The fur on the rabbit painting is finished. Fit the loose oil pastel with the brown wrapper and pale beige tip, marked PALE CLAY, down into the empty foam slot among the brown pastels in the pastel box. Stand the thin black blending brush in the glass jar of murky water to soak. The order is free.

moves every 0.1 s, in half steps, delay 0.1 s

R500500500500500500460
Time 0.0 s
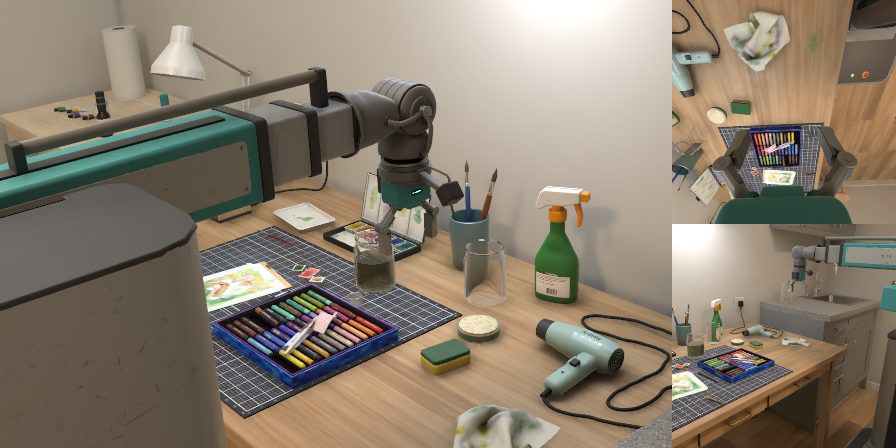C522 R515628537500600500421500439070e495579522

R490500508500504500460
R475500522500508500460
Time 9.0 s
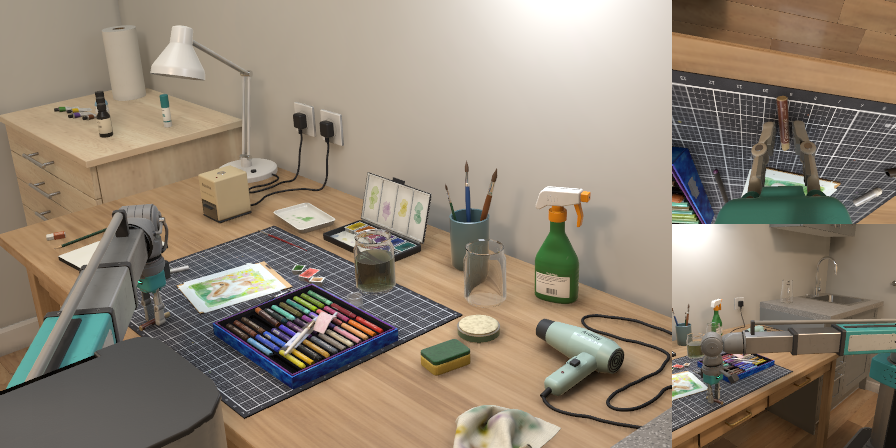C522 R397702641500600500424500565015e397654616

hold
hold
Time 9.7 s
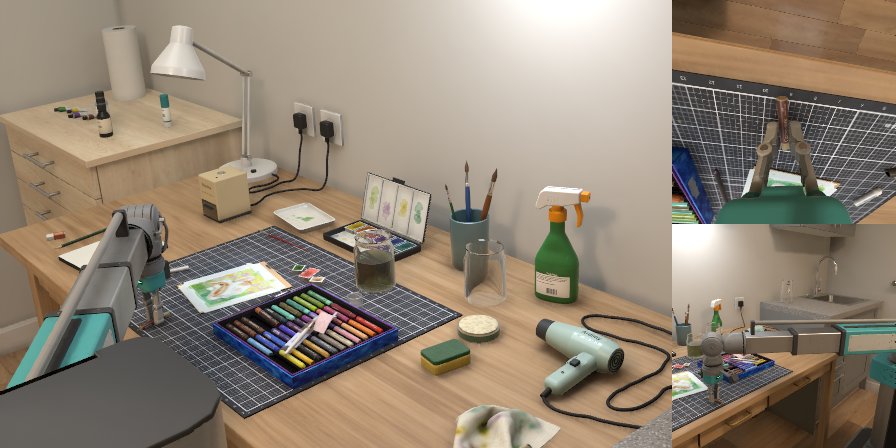C522 R397702641500600500424500565010e397654616

R500470500e500470500
R500456500e500460500
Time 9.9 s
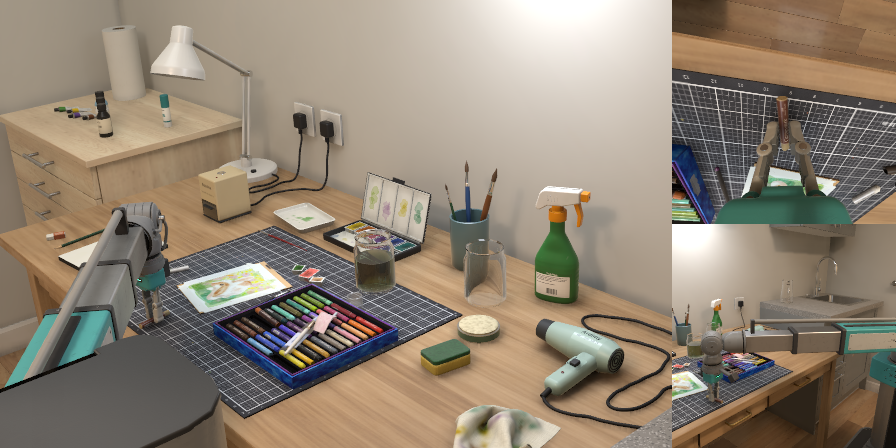C522 R397700641500600500424500565010e397653616

R500454500e500456500
R500462500e500464500
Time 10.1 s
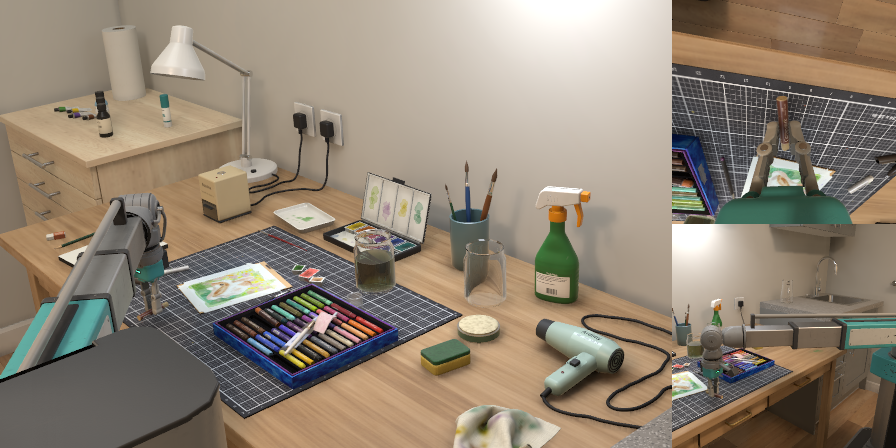C522 R397694641500600500424500565010e397646616

R500480500e500480500
hold
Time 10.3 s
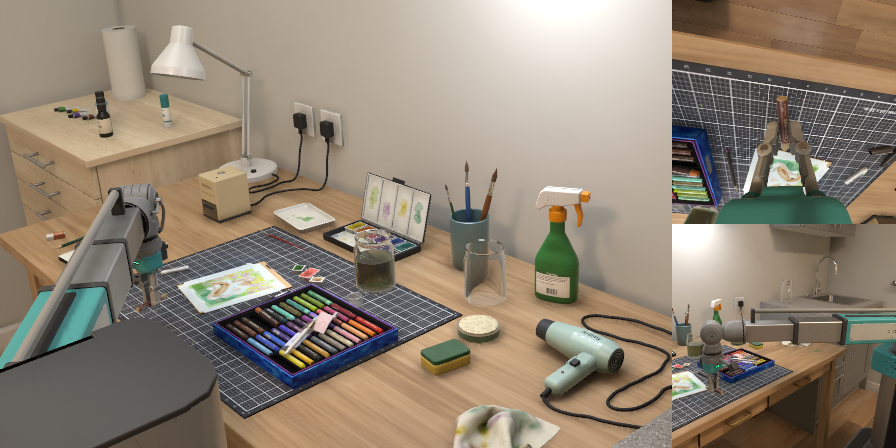C522 R397692641500600500424500565010e397644616

hold
hold
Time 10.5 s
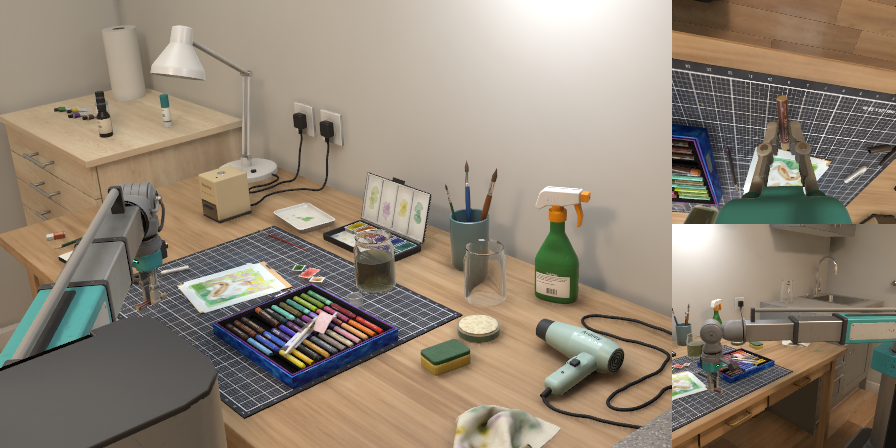C522 R397692641500600500424500565010e397643616

hold
R502500498500502500500
R509500496500508500500
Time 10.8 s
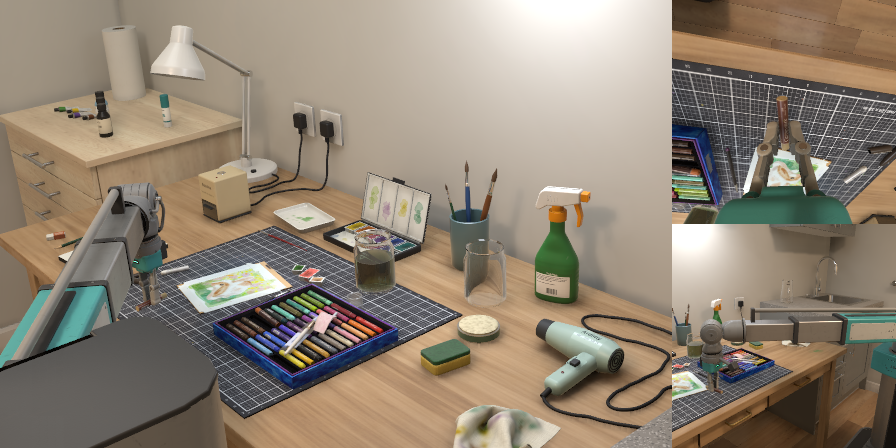C522 R397692641500600500424500565010e397643616

R517500495500516500500
R526500493500526500500
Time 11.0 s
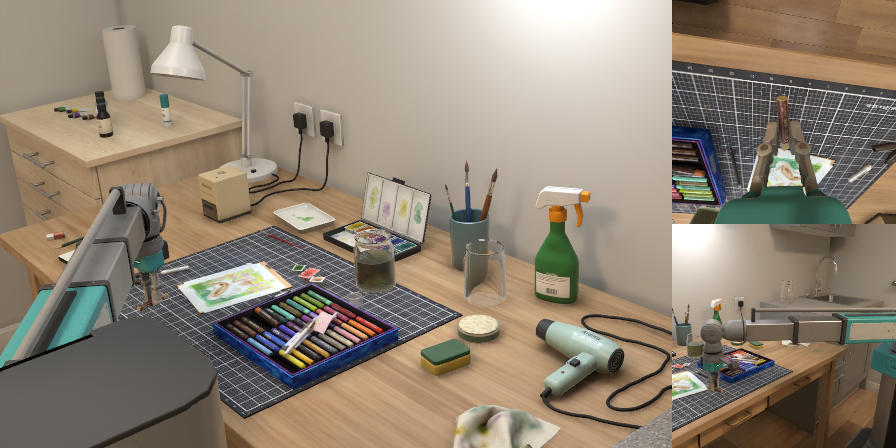C522 R398692641500600500427500568010e398643616

R535500491500532500500
R539500489500536500500
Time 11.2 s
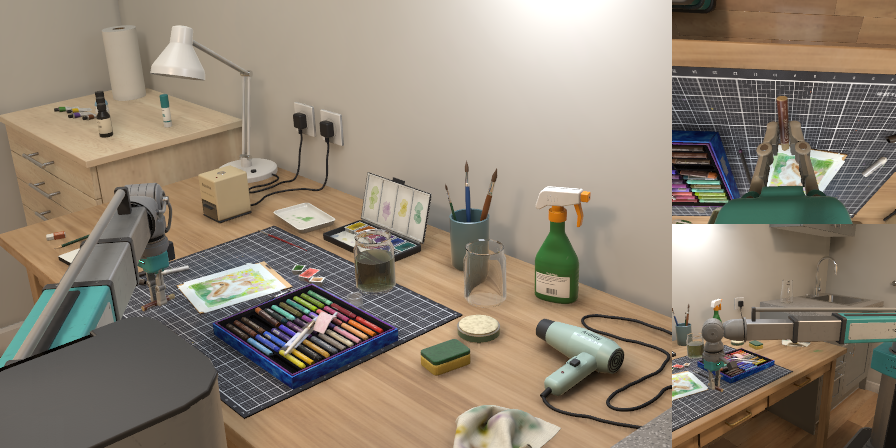C522 R401692640500600500435500576010e400643615

R539500489500538500500
R537500489500538500500
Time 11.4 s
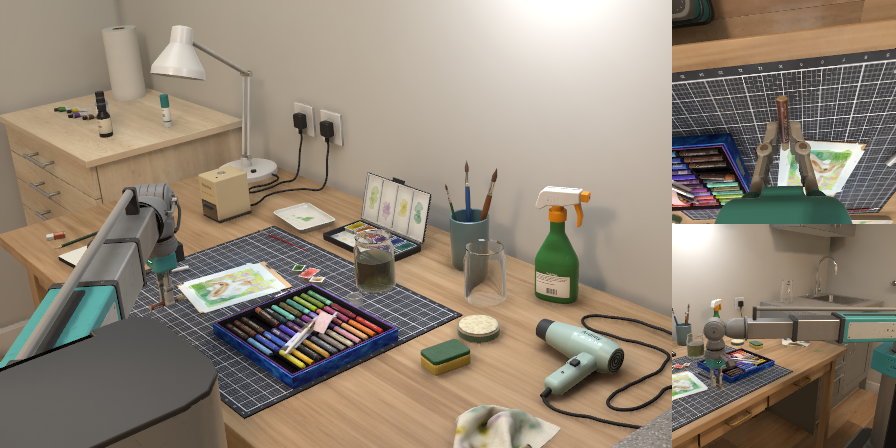C522 R405692639500600500446500584010e404643614

R539500489500536500500
R539500489500536500500
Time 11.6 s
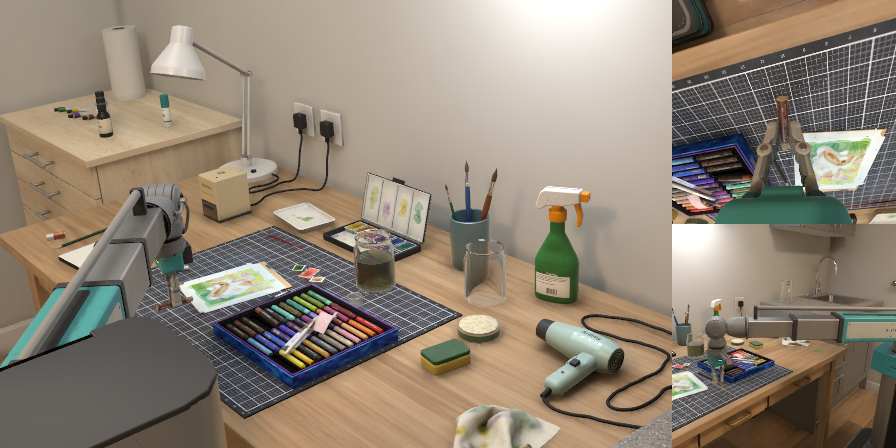C522 R411692637500600500462500592010e410643612

R539500489500538500500
R539500489500538500500
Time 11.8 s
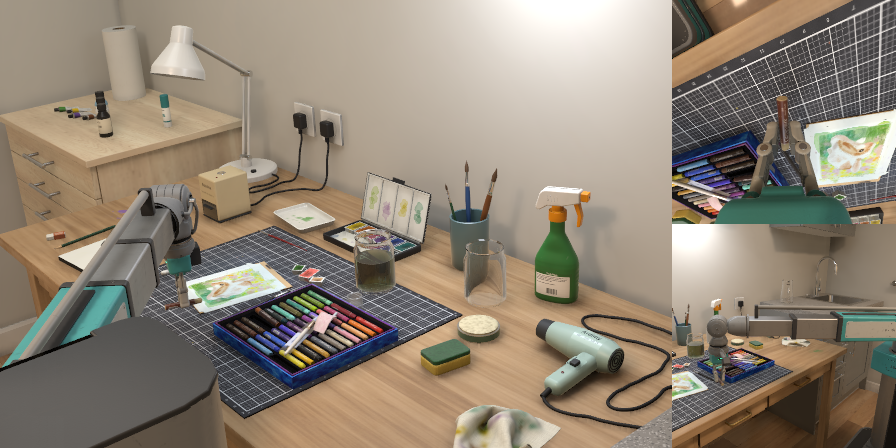C522 R414692636500600500472500596010e411643611

R539500489500536498500
R539500489500536498500
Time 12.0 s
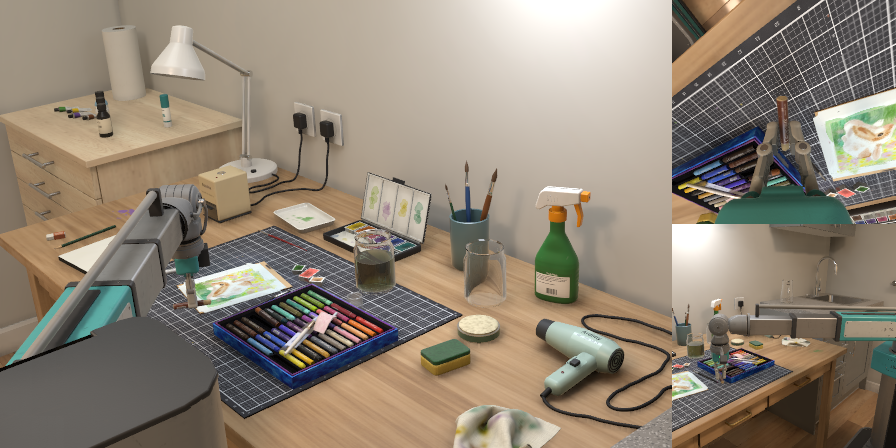C522 R419692635500600500489500599010e417643610

R539500489500538500500
R539500489500538500500
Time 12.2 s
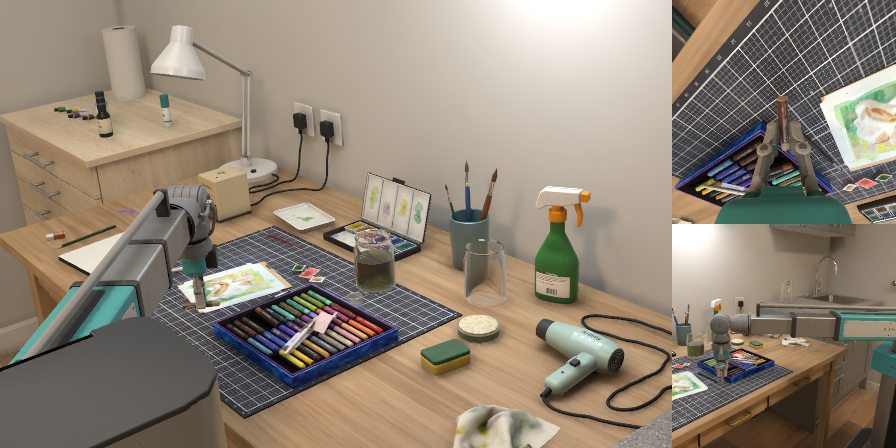C522 R423692634500600500500500600010e419643609

R539500489500536500500
R539500489500536500500
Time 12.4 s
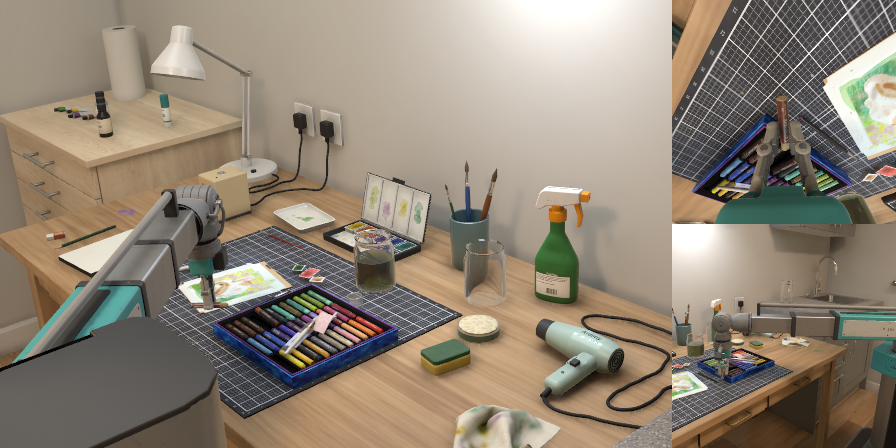C522 R427692633500600500514500599010e422643608

R537500489500538500500
R539500489500538500500
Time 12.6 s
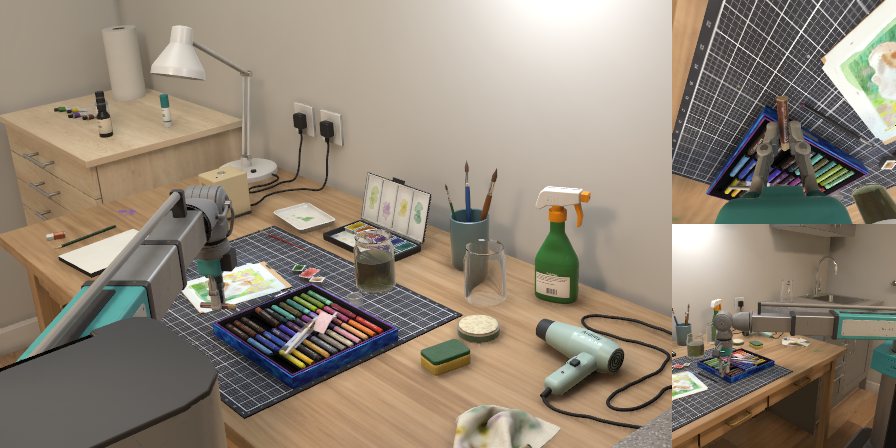C522 R431692631500600500528500596010e426643607

R539500489500536500500
R539500489498536500500
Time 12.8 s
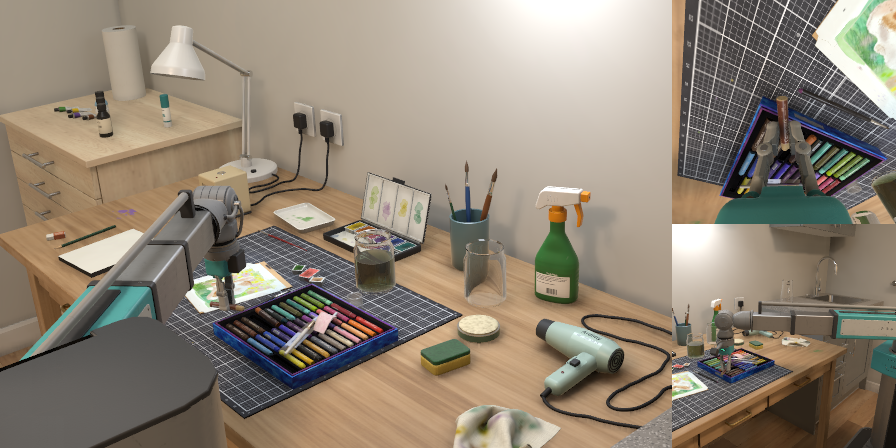C522 R435692630500600500541500591010e430643606

R539500489498538500500
R538500491500538500500
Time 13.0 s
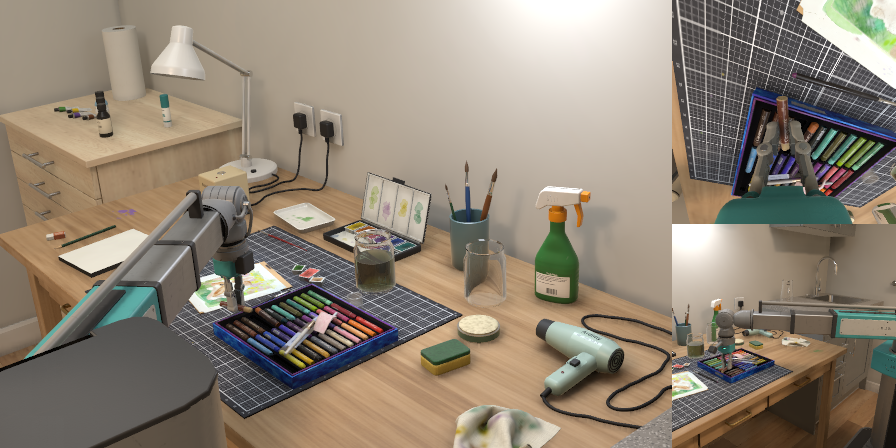C522 R440692629500600500554500584010e434643605

R536500491500536498500
R535500491500532498500
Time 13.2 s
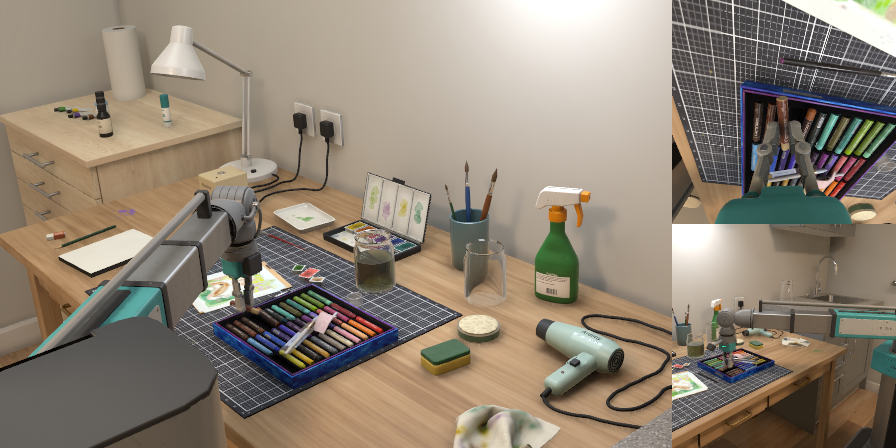C522 R444692628500600500566500576010e437643604

R528500491500528500500
R522500494500520500500
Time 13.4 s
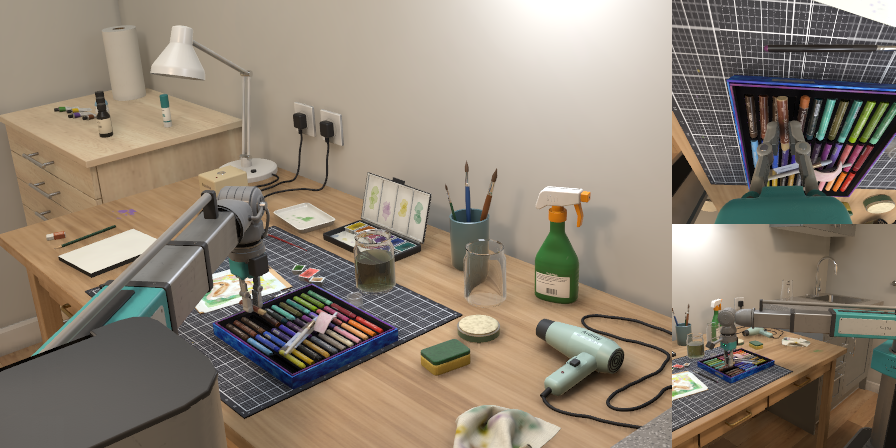C522 R447692627500600500574500567010e440643603

R513500496500512500500
R506500499500506500500
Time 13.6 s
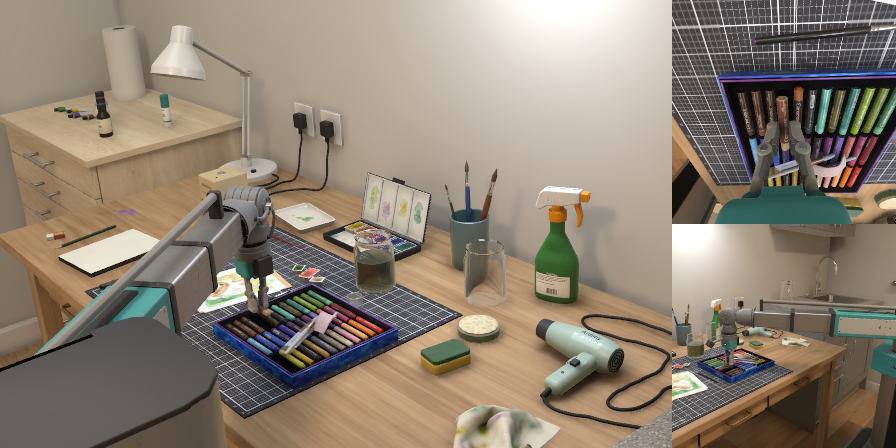C522 R449692626500600500578500562010e443643602

hold
hold
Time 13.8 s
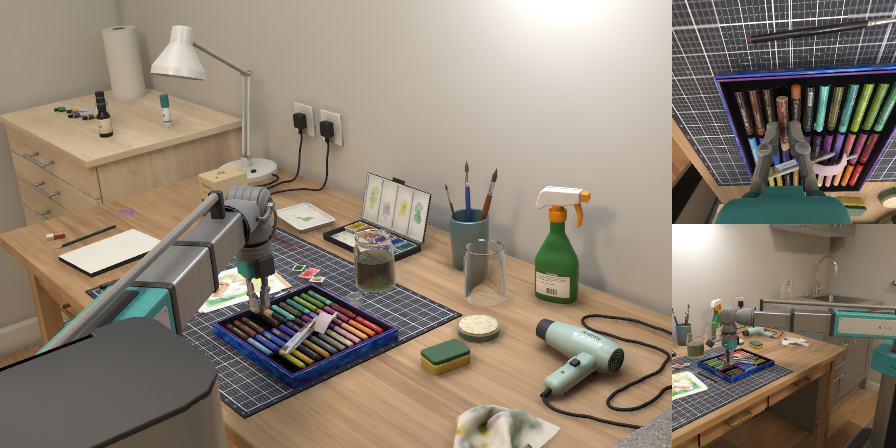C522 R450692626500600500579500561010e443643602

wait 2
R498500500
R498500498
R498500498
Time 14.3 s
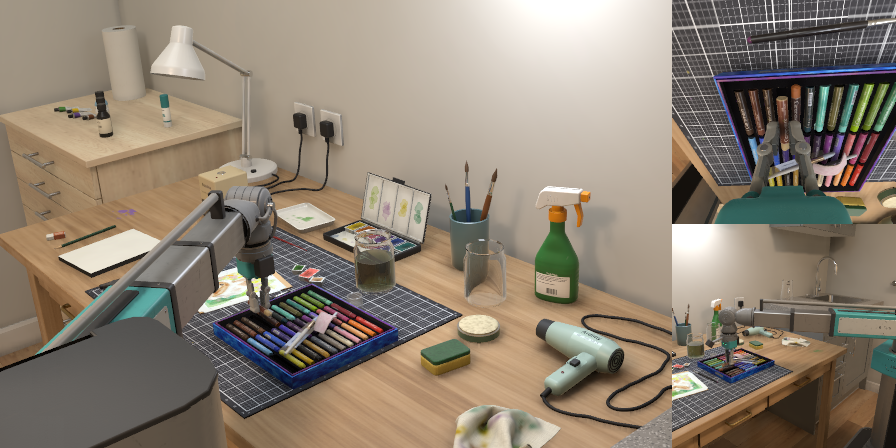C522 R450692626500600500579500561010e443643602

hold
R498500500
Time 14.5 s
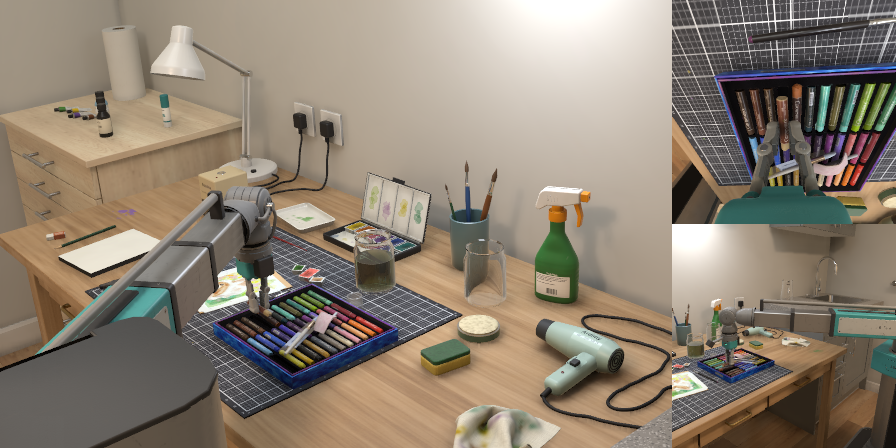C522 R450692626500600500579500561010e443643602

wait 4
R500502500
R500504500
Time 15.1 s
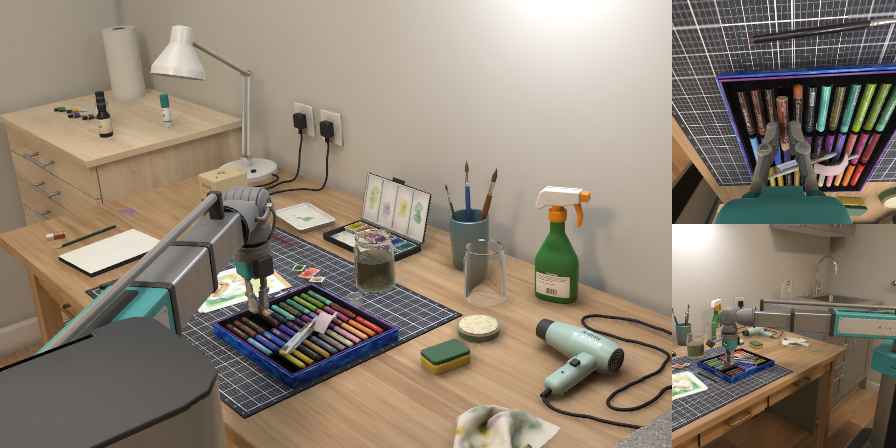C522 R449692626500600500579500561010e443643602

R500506500
R500506500
